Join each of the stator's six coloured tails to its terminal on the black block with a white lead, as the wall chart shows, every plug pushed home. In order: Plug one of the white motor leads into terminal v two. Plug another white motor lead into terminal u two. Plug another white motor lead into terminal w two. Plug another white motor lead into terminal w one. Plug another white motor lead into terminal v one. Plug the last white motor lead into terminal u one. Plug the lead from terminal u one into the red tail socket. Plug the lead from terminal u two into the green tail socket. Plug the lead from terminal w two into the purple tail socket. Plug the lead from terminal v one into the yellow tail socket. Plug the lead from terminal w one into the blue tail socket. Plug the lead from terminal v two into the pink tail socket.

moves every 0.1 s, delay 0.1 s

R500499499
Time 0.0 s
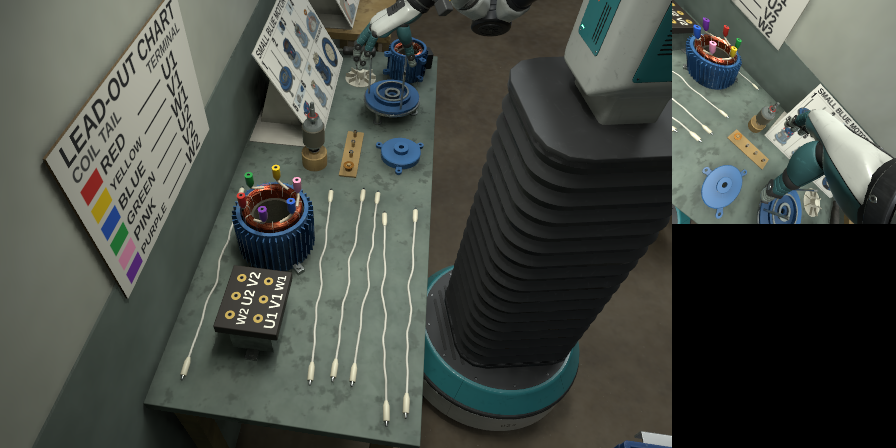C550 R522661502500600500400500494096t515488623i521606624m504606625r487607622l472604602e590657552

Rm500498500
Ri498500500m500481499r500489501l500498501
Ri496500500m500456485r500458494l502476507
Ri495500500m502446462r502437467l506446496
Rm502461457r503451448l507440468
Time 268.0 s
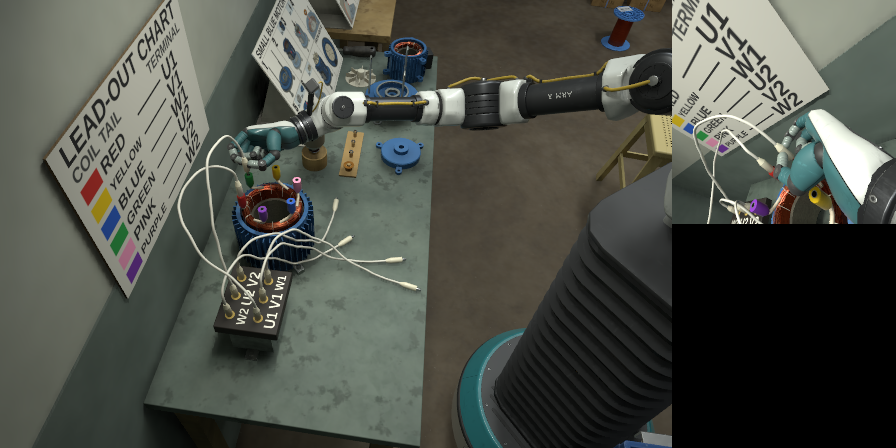C550 R449675434462520410408500539001t518535606i520556607m507545563r490543556l478542551e572664468

R502501499
R502501499
R502502499
R502503500t501511495i500490494
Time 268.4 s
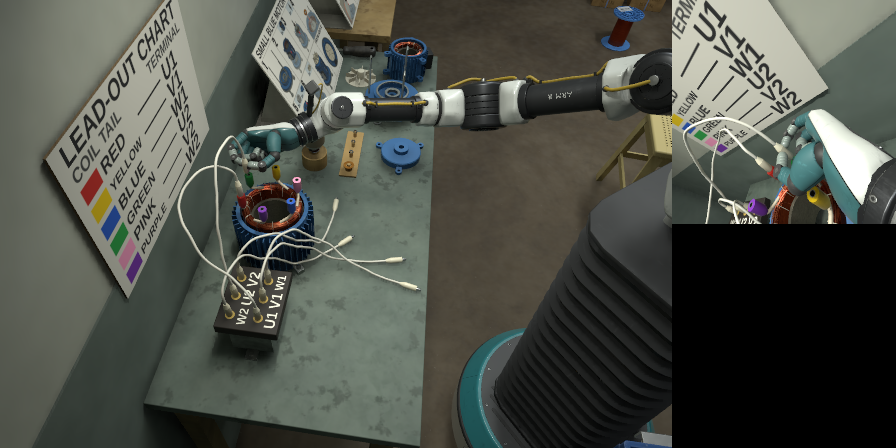C550 R449676434462519410408500539001t518535606i521555607m507545563r490543556l478542551e572664467

R502503500t501513494i501488493
R502503499t501515492i502486491
Rt502516491i504485490
Rt501518490i504483488
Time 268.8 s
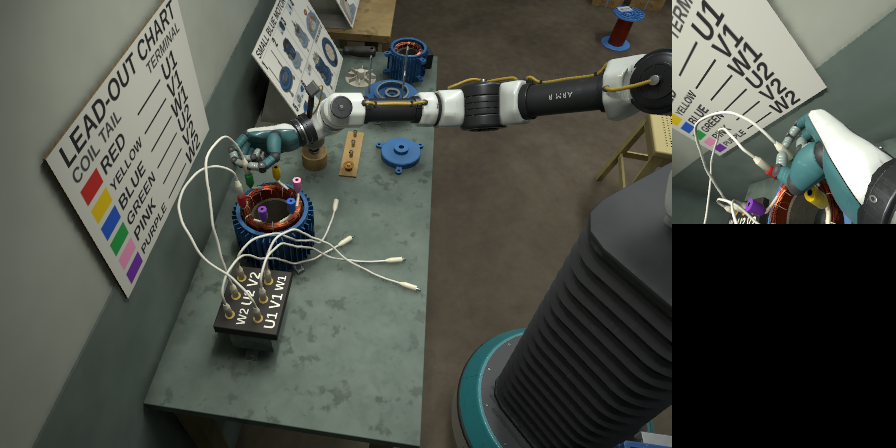C550 R449677434462519410408500539000t519535606i519556608m507545563r490543556l478542551e571664467

Rt501519489i504482487
hold
hold
R503503499t501521487i504480485
R503504499
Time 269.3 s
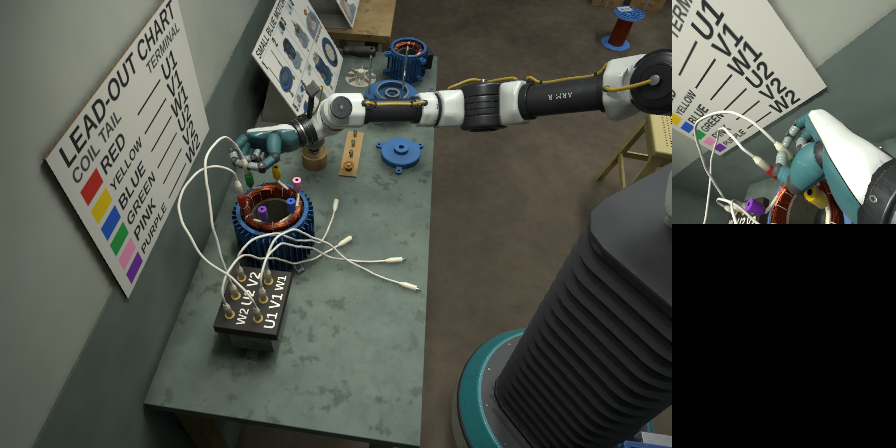C550 R449677434462519410408500539000t520535606i519556608m507545563r490543556l478542551e571664467

R503505499t501521486i504479484
R503506499
R503507499
R503508499
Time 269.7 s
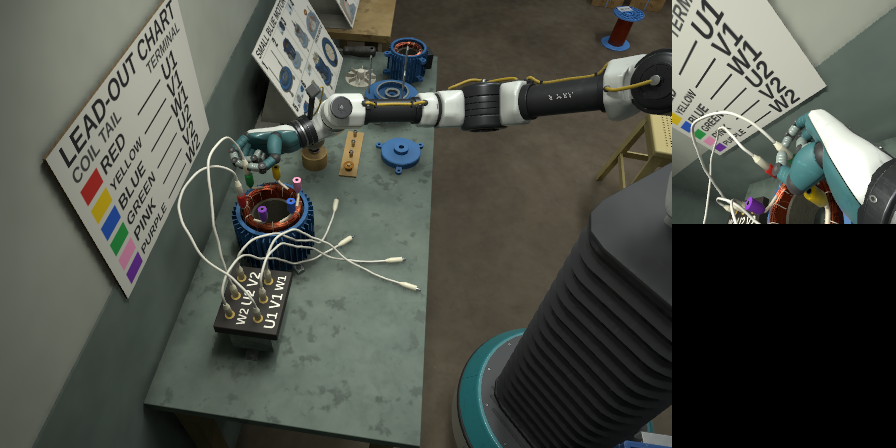C550 R449677434461519410408499539000t520536606i519556608m507545563r490543556l478542551e571664467

R502509499
R502508499
R503508499
R503509499
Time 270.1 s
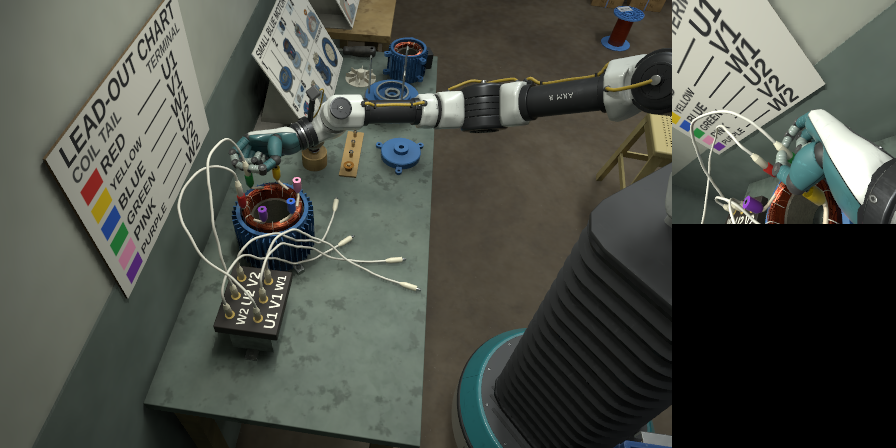C550 R449678434461519410408499539000t520536606i519556608m507545563r490543556l478542551e571664467

R502510499
R502510499
R502510499
hold
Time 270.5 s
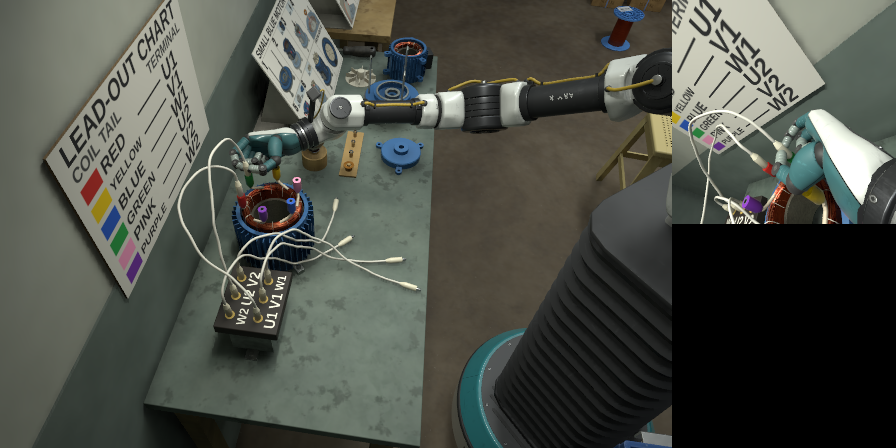C550 R449679434461519410408499539000t521536606i519556608m507545563r490543556l478542551e571665466

hold
R502507499
R503505499
R502502499
R502500499
R502498499
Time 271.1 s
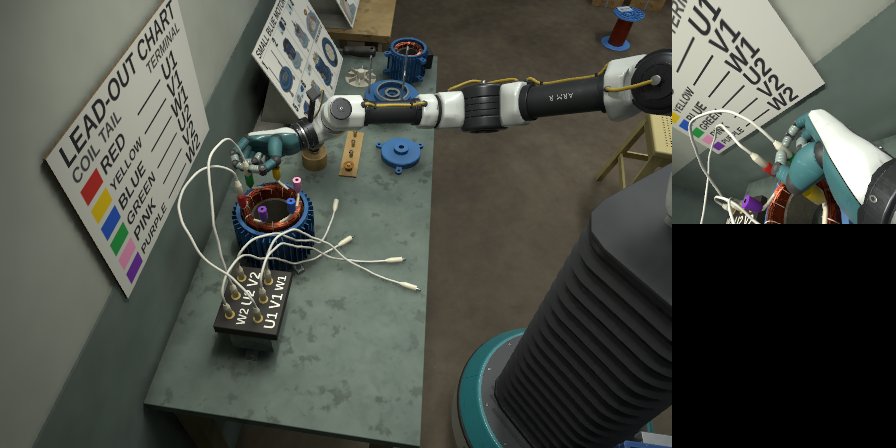C550 R449679434462519410408499539000t521536606i519556608m507545563r490543556l478542551e571665467

R502496499
hold
hold
Rt500518489i503482488m500500499l500500499
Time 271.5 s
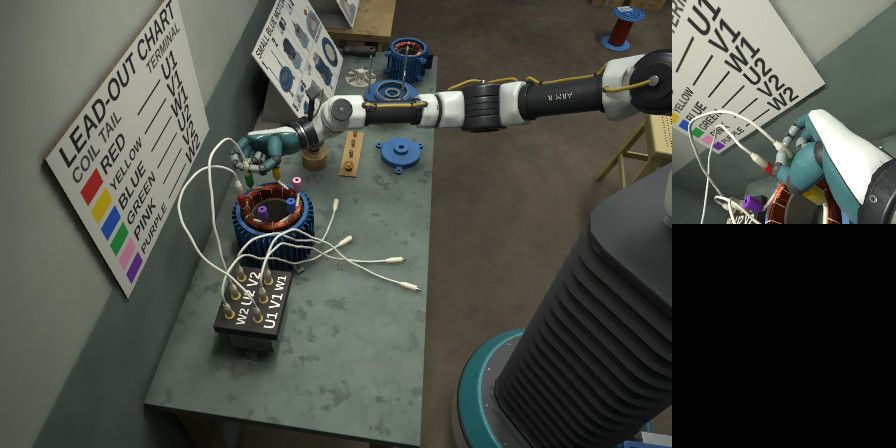C550 R449679434462520410408500539000t520536606i519556608m507545563r490543556l478542551e572665467

Rt500513492i503486491m500500498r500501499
Rt499510495i501489494
Rm499500500
R503497499t500510495m500500501l501500500
R503496499
R502495499
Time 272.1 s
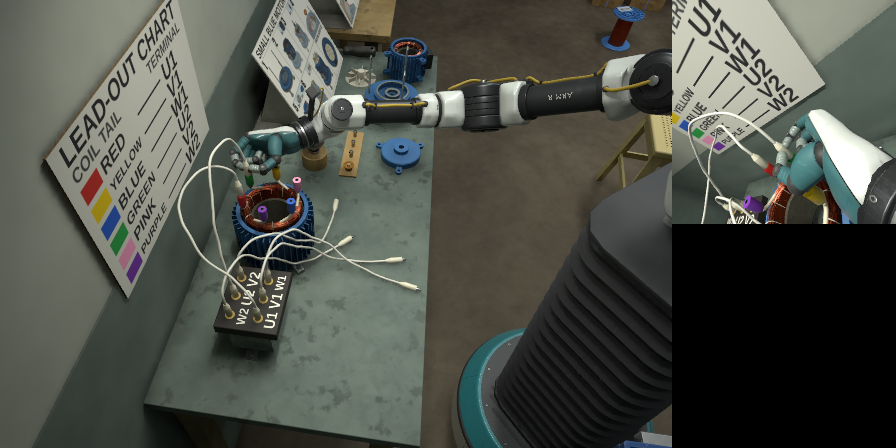C550 R449678434462519410408500539000t519535606i518556609m506545562r490544555l478542550e572665467

hold
R502495499
Rt502513493i503487492r500499501
Rt502515491i503485490l500500501
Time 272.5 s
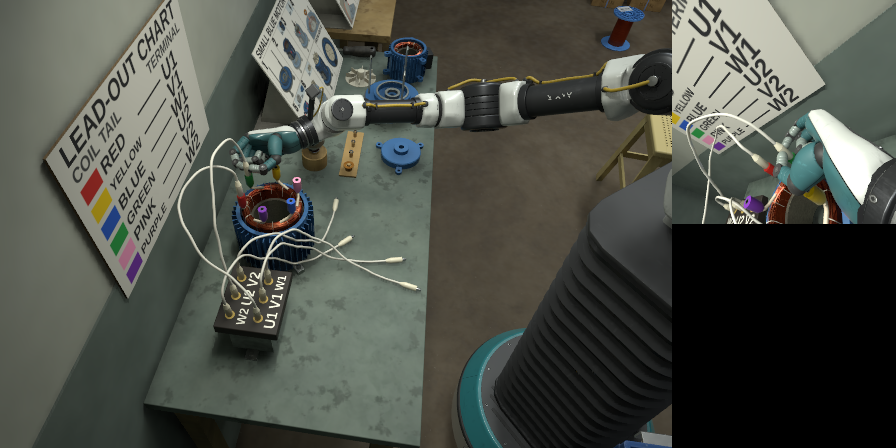C550 R449678434462520410408500539000t518535606i518556609m507545562r490544555l478542550e572665468

Rt502517489i504484488
Rt502519488i504482487
Ri504483488
R502497499t502517490i503484489
Rt502515491i503486490
R502498499t501511494i502489493
Rt500504498i500496498
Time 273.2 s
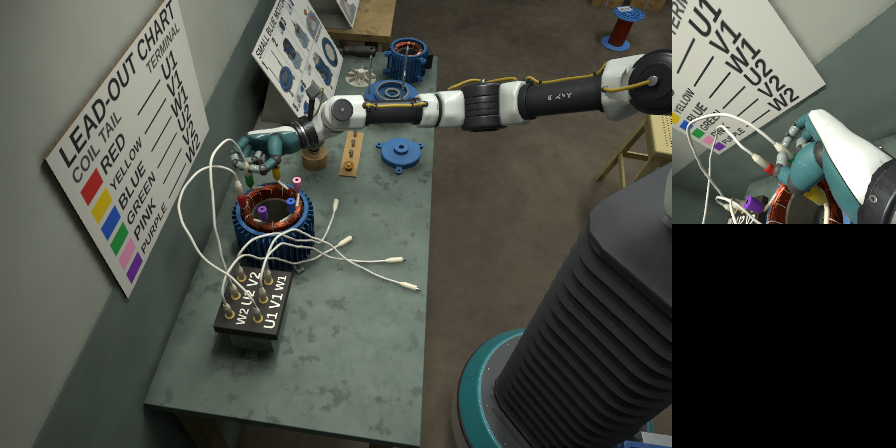C550 R449678434462519410408500539000t519535606i519556608m507545562r490543556l478542551e572665468

Rt500499500i499501500
Rt500497500i498503500
Rt500495500i499505500
R502498499t499491501i498511499m500499505r500498503l501498502
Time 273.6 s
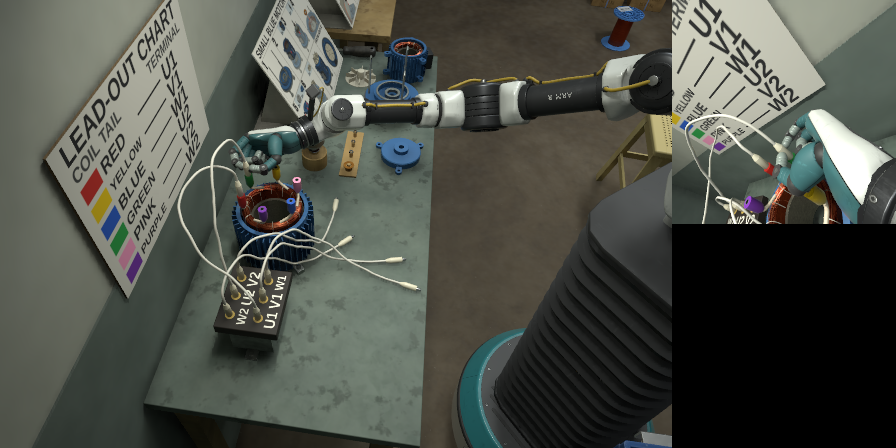C550 R449678434462519410408500539003t519533606i519558609m507545562r490543556l478542551e572665467

Rt499493500i499508499m500498507r500497504l500499503
Rt499498500m500499508r500498506l500499504
Rm500500506
R504497502t500502500m500500505l502498504
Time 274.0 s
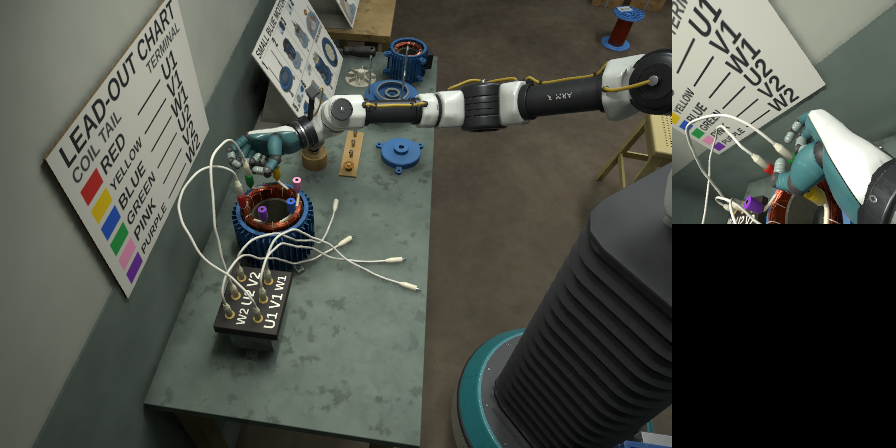C550 R449678434462519410408500539015t518525607i517567608m507543569r490540561l478541554e572665467

R505496504t500501500r500500502l501498503
R506493508r500500502l501499503
R507491512r500500502
R508488515r500500502
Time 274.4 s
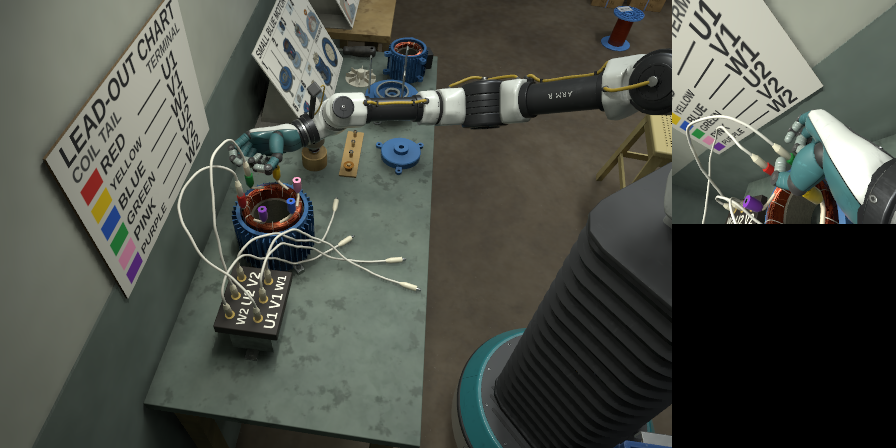C550 R450678435462520410408500539013t518527607i517567608m507543574r490540564l479539558e573664469

R509486514
R508483511
R507481508
R505481505
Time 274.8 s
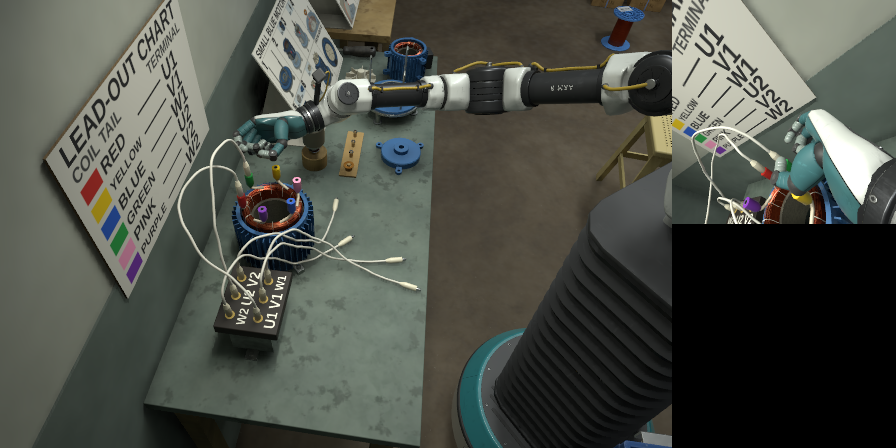C550 R453673441462520410408500539013t518527607i517567608m507543574r490540566l479539559e575659476

R504483504
R503488503
R503491502
hold
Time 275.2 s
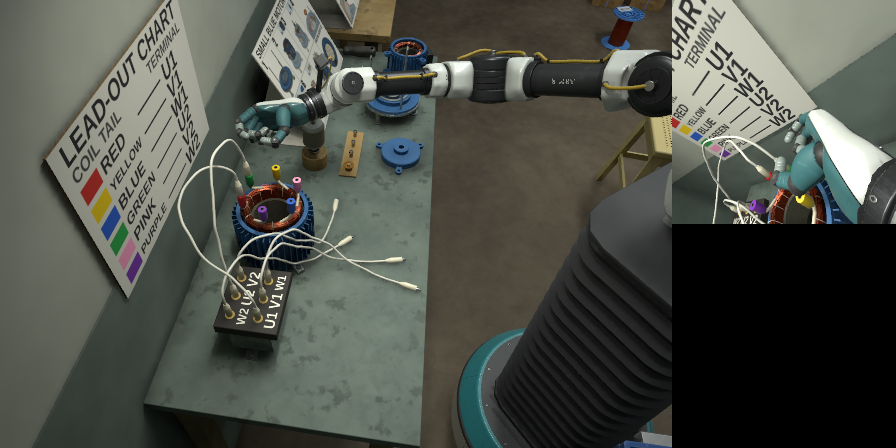C550 R454667444462520410408500539013t518527607i517567608m507543574r490540566l479539559e576655480

hold
hold
R502498498502499500500
R502499499503498500500
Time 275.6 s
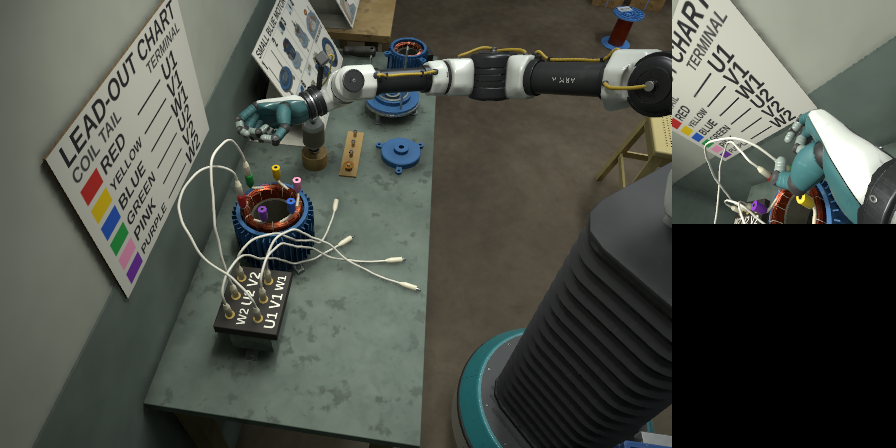C550 R454667444462520410408500539013t518527607i517567608m507543574r490540566l479539559e576654481

R502501499505496500500
R502502499508495500500
R502503499511494500500
R504503500513492500500
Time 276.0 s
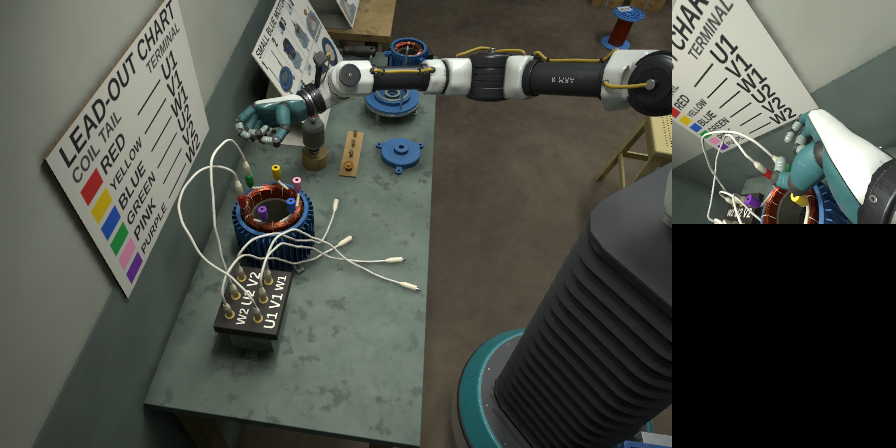C550 R454668444467527410406497534013t518527607i517567608m507543574r490540566l479539559e575654479

R506504501514490500500
R508504501515489500500
R509504501515489500500
R510503501515489501500
